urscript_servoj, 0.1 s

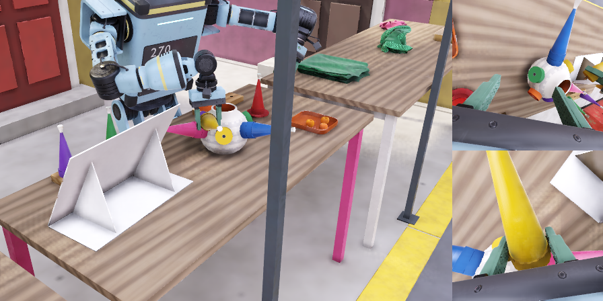R joints 90 33 -67 93 -111 100 82, 538 -182 161, 8 -2 -100, -46 -89 -2, 56. L joints 95 46 -64 92 -79 85 47, 532 190 252, 1 -49 -87, 5 -87 49, 85. Torso joints 463. Base. Camera 1599 -1102 797, -65 61 -46, 68 73 0
servoj([1.5632, 0.5754, -1.1752, 1.6213, -1.9297, 1.7462, 1.4235]) # right
rq_move(125) # right
servoj([1.6644, 0.7975, -1.1185, 1.5991, -1.3715, 1.4813, 0.8246]) # left
rq_move(59) # left
set_torso([0.463])
set_base([0.000, 0.000, 0.0000])

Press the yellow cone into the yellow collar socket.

servoj([1.5837, 0.4571, -1.2181, 1.4206, -1.9539, 1.7890, 1.4740]) # right
rq_move(154) # right
set_base([0.000, 0.000, 0.0001])
